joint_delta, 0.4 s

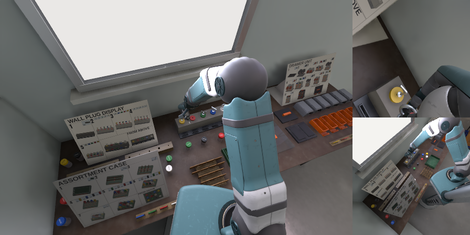R joints -27 40 107 10 -22, 526 240 176, -9 -29 -95, 68 68 -27, 0, tips 15 37 125, 16 52 126, 7 45 64. Torso joints 768. Base. Camera 11 189 910, 56 12 -82, 21 -98 0

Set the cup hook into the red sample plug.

R552508513383722500t501508498i501493498m500500500 B500500500
